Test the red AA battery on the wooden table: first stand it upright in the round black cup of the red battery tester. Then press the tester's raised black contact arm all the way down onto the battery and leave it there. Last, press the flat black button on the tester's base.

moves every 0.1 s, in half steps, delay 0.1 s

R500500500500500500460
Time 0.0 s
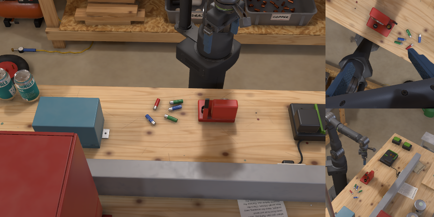C552 R536702470500600500427500431110

R485518498503504501460
R462546496511512503460
R445566495519522504460
R436572493525532506460
R435572491528536506462
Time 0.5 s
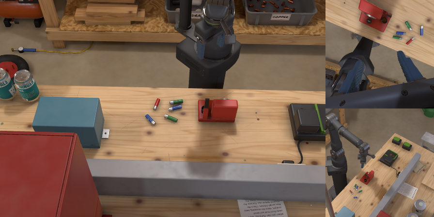C552 R529711469499600508421504439070

R434576489530538507500
R437574490529536508500
R434574489529536508500
R433574490531536509500
R437572490530536507500
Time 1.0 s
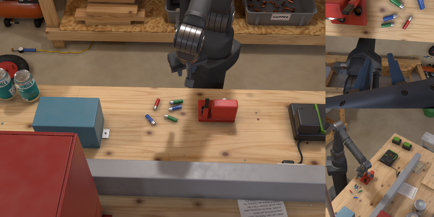C552 R509734466501592539404511476032

R437574490529536508500
R436576493529536508500
R437580494529536508500
R441582497529536508500
R450582499526532507500
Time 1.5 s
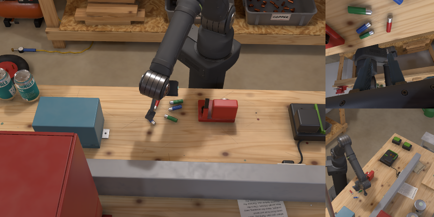C552 R491755464513578561401506513032

R462584503519524504500
R478560507511514503500
R490526504
hold
hold
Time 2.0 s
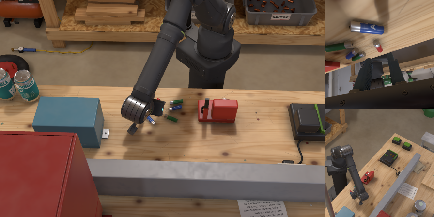C552 R484770465521571568404500530032

hold
R500504500
R503524508
R503544517
R504542514
R501530506
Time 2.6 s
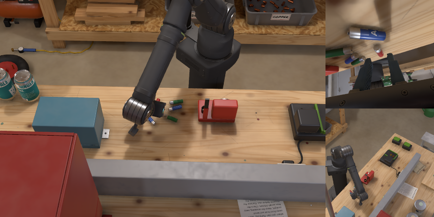C552 R484773466521571567404500529032

R501514502
hold
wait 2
R500500500500500500468
hold
hold
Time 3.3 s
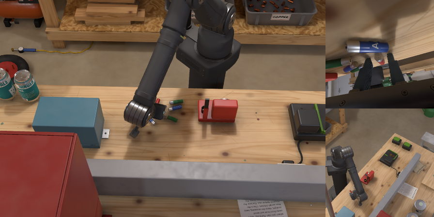C552 R485779468521571567404500529032

hold
hold
hold
R503486501496498500500
R509458499487494499500
R518446498476488496500
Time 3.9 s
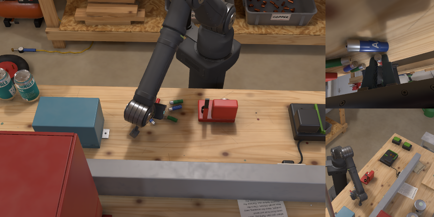C552 R485778468521571567404500529012

R525452498464484495500
R529462498454480494500
R532466499450478491500
R534472498451480493500
R537474498451480493500
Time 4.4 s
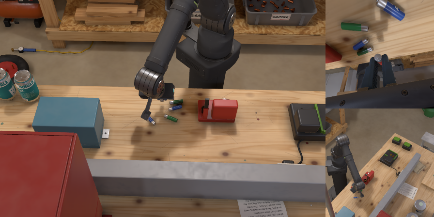C552 R492766467516590541401513510012

R540478496451480493500
R540482496451480493500
R542484495452480492500
R543486494452480492500
R543488494451480493500
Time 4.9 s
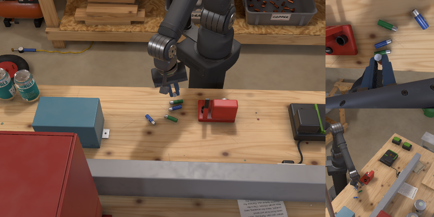C552 R503760466519598499403518483012

R545490493451480493500
R546490490450478491500
R546494490451478490500
R549498488452478492500
R550500485451480493500
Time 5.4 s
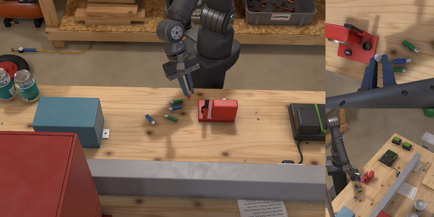C552 R514758464528588463409512459012

R550506483461484494500
R547518480479490497500
R535520485492496498500
R517510494
hold
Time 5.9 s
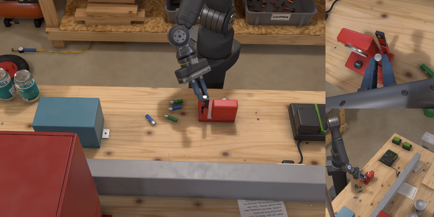C552 R528760459539571441416500445012

hold
hold
R499504498
R498508497
R500510496498498501500
R501510497
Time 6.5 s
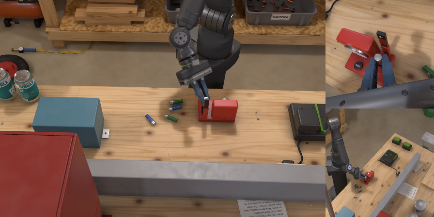C552 R528762459539571441416501445012

R500510500
R501512502
R501512502
R500510500
R500510500
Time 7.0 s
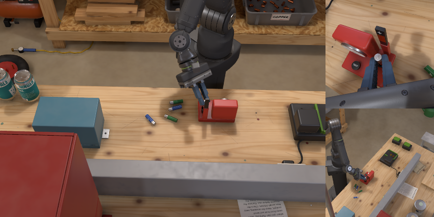C552 R529765459539571441417500445012

R500510500
R500508500
hold
R500502500
hold
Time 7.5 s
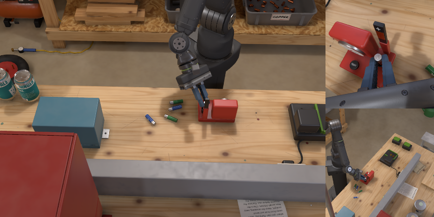C552 R529767459539571441417500445012

hold
R500502500500500500515
R500502500500500500509
hold
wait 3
R498492501503502501500
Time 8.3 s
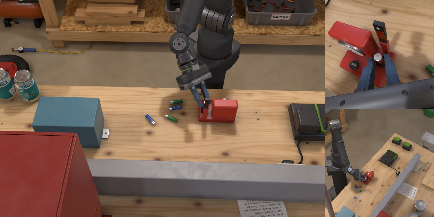C552 R529767459539571441417500445021

R498472504511508503500
R499456506519514504500
R500454507526518507500
R501456509531522509500
R502456503532526510500
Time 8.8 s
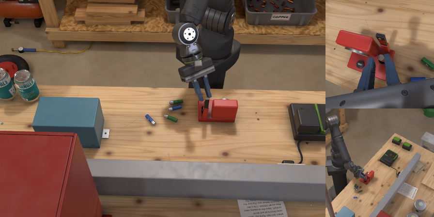C552 R528758460530581449411504455021

R502456496534528509500
R502456485539528509500
R501460471541530512500
R499468458543532513500
R498484452541532512500
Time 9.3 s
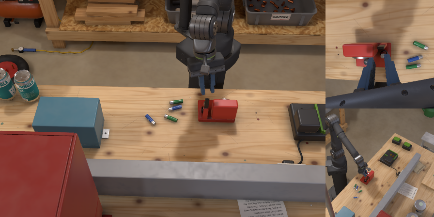C552 R529746456510597476402505482021

R498502447538530512500
R499512458529524508500
R500510477514512503500
R501502494503502501500
hold
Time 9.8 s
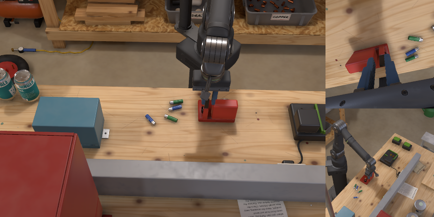C552 R528746446500600500400500503021

R500502500
hold
R500500500500500500479
R498508501
R497522499
R497526502
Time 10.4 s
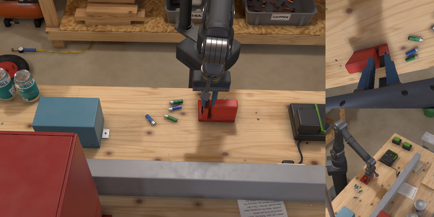C552 R528747446500600500400500503019

R499520506
R501514509500502500500
R501510513
R501506521
R501506528
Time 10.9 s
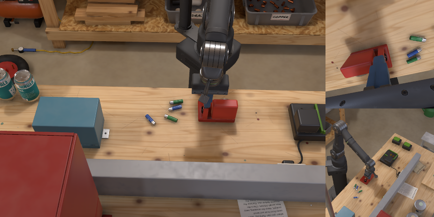C552 R528752448500600500400500504000

R502510529
R502516529
R501522528
R501524521
R500522512
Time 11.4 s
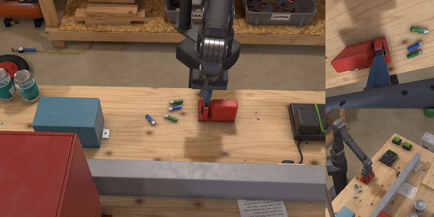C552 R528756456500600500400500504000

R500516507
R500514504
R499510503
R500506500
hold
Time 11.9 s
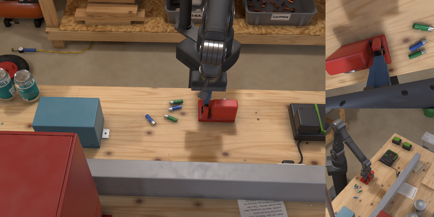C552 R529760458500600500400500504000

hold
R501488506
R507474515
R526484533
R547506548
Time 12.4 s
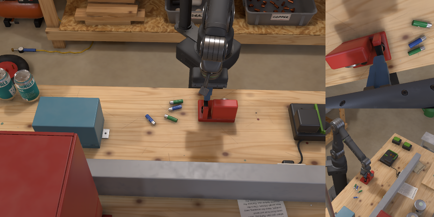C552 R530757460500600500400500504000

R560534536
R563554515
R546560502
R526558500
R509542499
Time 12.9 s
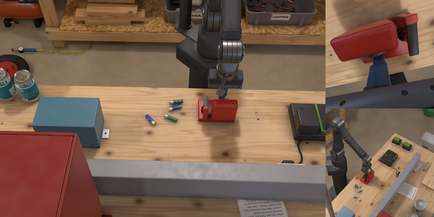C552 R544769466499600500400499503000

R502528499
R500518500
R500512500
R500506500
R500506500
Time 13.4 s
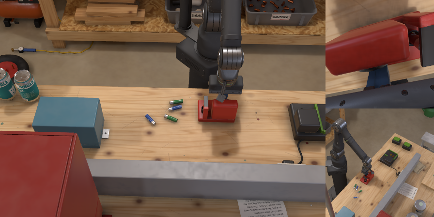C552 R544774466500600500400500504000

hold
hold
R500482500500500500540
R498458501500500500540
R499434503500500500540
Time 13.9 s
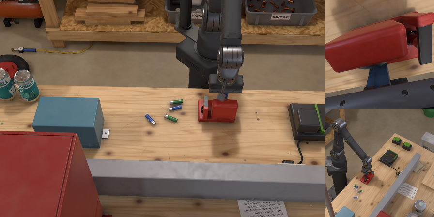C552 R544772466500600500400500504000

R503422501502500499540
R505416497500500500540
R505422492500500500540
R505424490500500500539
R505436485
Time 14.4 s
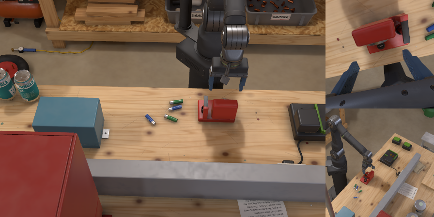C552 R545753466500600500400500504091

R504462491
hold
hold
hold
hold
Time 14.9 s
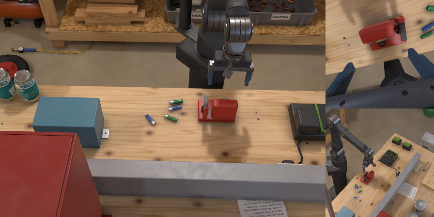C552 R546744464500600500400500504110

hold
hold
hold
hold
hold
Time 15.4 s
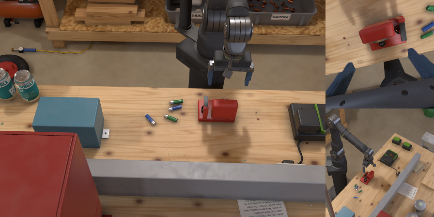C552 R546744464500600500400500504110

hold
hold
hold
hold
hold
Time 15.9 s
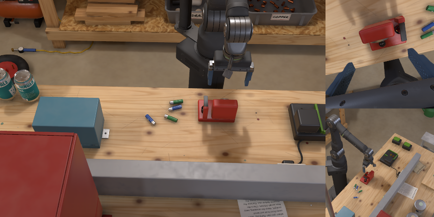C552 R546744464500600500400500504110

done
